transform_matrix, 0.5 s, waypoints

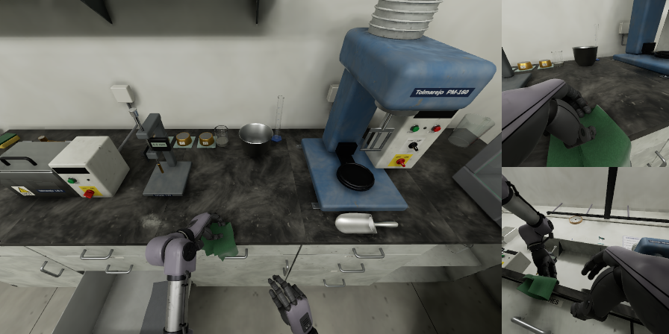R 395 -70 800, 79 57 -22, 26 0 96, 55, tips 15 12 124, 24 81 125, 5 82 125, -11 40 66, -27 38 59. L 569 111 839, 12 -56 -82, -99 0 -15, 25, tips 16 -28 123, 22 -68 125, 5 -69 125, -11 -40 60, -27 -38 54. Base. Head 0 46. Camera 241 0 1505, 70 0 -72, 0 -100 0
right matrix: -0.549 0.263 0.793 0.395 0.823 0.004 0.568 -0.070 0.146 0.965 -0.219 0.800; gripper: 0.055; thumb: 0.015 0.012 0.124; index: 0.024 0.081 0.125; middle: 0.005 0.082 0.125; ring: -0.011 0.040 0.066; little: -0.027 0.038 0.059
left matrix: -0.078 -0.989 0.123 0.569 -0.826 -0.004 -0.564 0.111 0.558 -0.146 -0.817 0.839; gripper: 0.025; thumb: 0.016 -0.028 0.123; index: 0.022 -0.068 0.125; middle: 0.005 -0.069 0.125; ring: -0.011 -0.040 0.060; little: -0.027 -0.038 0.054
base: 0.000 0.000 0.000
head: 0.001 0.799

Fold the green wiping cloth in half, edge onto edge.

right ring: -0.012 0.040 0.066
left matrix: -0.077 -0.990 0.122 0.570 -0.826 -0.005 -0.564 0.111 0.559 -0.144 -0.817 0.839; gripper: 0.046; thumb: 0.014 -0.013 0.124; index: 0.023 -0.074 0.125; middle: 0.005 -0.074 0.125; ring: -0.011 -0.040 0.066; little: -0.027 -0.038 0.060
